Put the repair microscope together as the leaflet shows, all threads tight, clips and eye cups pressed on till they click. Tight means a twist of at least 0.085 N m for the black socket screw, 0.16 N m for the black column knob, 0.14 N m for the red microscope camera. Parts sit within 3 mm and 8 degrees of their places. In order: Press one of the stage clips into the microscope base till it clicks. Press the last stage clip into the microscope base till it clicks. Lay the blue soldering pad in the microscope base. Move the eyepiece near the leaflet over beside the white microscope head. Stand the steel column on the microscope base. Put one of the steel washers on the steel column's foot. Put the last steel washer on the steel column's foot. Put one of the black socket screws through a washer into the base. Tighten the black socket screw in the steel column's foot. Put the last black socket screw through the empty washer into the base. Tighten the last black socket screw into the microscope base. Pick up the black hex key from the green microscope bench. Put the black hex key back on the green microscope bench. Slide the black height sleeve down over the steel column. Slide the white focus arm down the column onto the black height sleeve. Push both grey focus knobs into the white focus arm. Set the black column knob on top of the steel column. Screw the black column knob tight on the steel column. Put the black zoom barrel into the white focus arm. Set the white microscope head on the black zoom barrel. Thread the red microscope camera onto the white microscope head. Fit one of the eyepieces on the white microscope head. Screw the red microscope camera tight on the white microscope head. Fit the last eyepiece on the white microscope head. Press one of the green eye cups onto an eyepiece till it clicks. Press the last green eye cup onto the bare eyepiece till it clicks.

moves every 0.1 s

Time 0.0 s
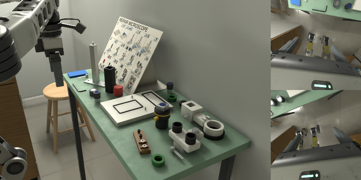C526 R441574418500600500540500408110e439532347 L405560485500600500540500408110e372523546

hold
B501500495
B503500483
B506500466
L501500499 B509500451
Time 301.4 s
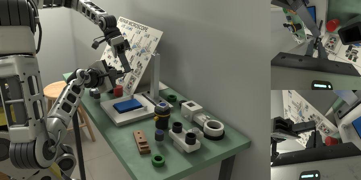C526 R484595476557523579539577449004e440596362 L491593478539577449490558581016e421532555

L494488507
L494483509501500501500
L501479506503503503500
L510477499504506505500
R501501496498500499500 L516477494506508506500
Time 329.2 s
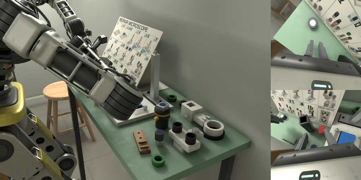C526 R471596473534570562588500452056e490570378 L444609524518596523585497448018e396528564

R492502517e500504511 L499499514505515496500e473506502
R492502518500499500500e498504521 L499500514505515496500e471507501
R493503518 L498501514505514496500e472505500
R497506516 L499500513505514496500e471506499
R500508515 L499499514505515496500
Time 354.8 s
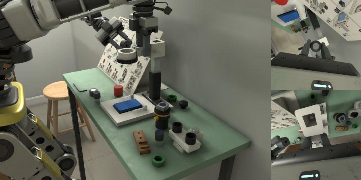C526 R505569456500600500548500412032e502506384 L490570482566540437572443539035e400534563

R500502500
R500505500
R500508500
R500510500
R500511500
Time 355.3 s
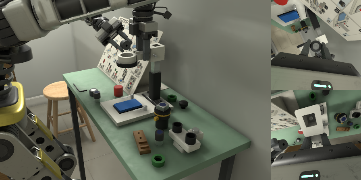C526 R505573456500600500548500412032e502508384 L490570482566540437572443539035e400534563

R500512500e501502502
R500512500
R500511500
R500511500
R500511500
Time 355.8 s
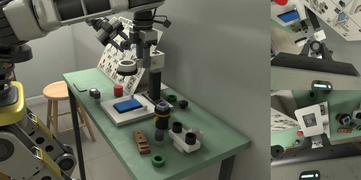C526 R505580456500600500548500412032e503511385 L490570482566540437572443539035e400534563

R500511500
R500511500
R500509500
R500505500
R500503500
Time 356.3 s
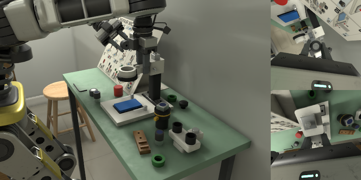C526 R505585456500600500548500412032e504513386 L490570482566540437572443539035e400534563

hold
hold
R500501500
R500502500
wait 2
R500502500499500500520
R500501500
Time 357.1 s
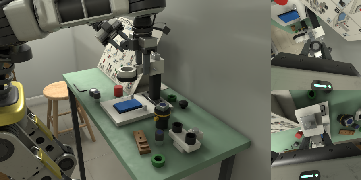C526 R505585456501600499548499412052e504513386 L490570482566540437572443539035e400534563

hold
hold
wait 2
R500496500
R500491500
R500484500
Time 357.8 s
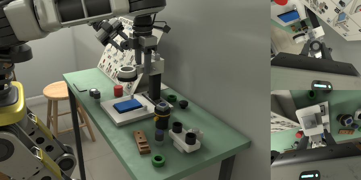C526 R505584456501600499548499412052e503513386 L490570482566540437572443539035e400534563

R499478500500499500500
R496476500501497500500e496486495
R492479500502494500500
R487486502504490499500
R481493503506487498500
